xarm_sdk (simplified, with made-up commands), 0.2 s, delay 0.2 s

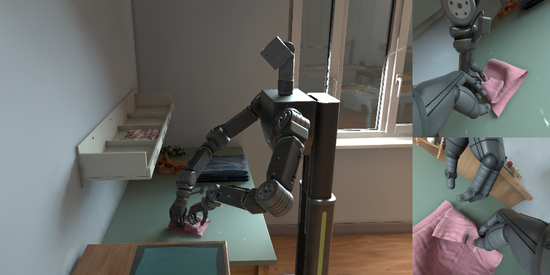R 504 91 22, 0 0 -100, 41 91 0, 0, tips 12 30 106, 18 43 106, 3 41 107, -10 39 103, -24 40 92. L 428 143 63, 6 -4 -100, -81 59 -7, 16, tips 13 -25 104, 18 -53 105, 3 -54 105, -10 -54 102, -23 -56 92. Base. Camera 425 1480 867, -3 -95 -31, -100 3 -2
right.set_servo_cartesian([504.4, 91.0, 22.4, -179.9, 0.0, 155.5])
right.set_gripper_position(1)
right.move_thumb(11.9, 29.5, 105.6)
right.move_index(17.9, 43.3, 105.9)
right.move_middle(2.6, 41.1, 106.9)
right.move_ring(-10.3, 39.3, 102.7)
right.move_little(-23.6, 40.2, 91.8)
left.set_servo_cartesian([427.9, 143.0, 63.3, -175.9, 0.0, -126.2])
left.set_gripper_position(169)
left.move_thumb(12.6, -24.9, 104.2)
left.move_index(17.5, -53.3, 104.9)
left.move_middle(3.2, -53.7, 104.8)
left.move_ring(-10.4, -54.4, 102.4)
left.move_little(-23.2, -55.7, 91.6)
base.move(0.0, 0.0, 0.0)

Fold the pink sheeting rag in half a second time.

right.set_servo_cartesian([504.3, 88.7, 28.0, -179.9, 0.0, 155.5])
right.set_gripper_position(0)
right.move_thumb(13.8, 44.1, 101.2)
right.move_index(17.0, 36.8, 103.7)
right.move_middle(3.3, 35.4, 104.1)
right.move_ring(-10.2, 38.7, 102.5)
right.move_little(-23.4, 40.3, 91.8)
left.set_gripper_position(175)
left.move_thumb(12.5, -24.8, 104.2)
left.move_ring(-10.4, -54.3, 102.5)
left.move_little(-23.2, -55.9, 91.6)
base.move(0.1, 0.0, 0.0)
